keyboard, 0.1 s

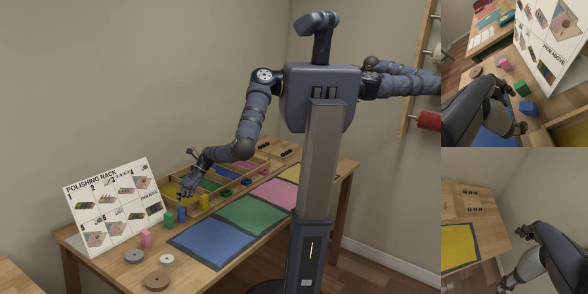R 713 512 2003, 0 100 0, -6 0 100, 96, tips 15 -12 123, 21 106 124, 4 106 125, -13 107 122, -28 104 102. L -128 886 1563, -14 98 11, 62 0 79, 37, tips 15 -11 124, 15 -82 126, 6 -43 74, -10 -40 66, -22 -39 59. Base. Camera 1009, 1 38 93, 100 -4 0

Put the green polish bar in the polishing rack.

L> a13 f2 s12 k2 q1 l2
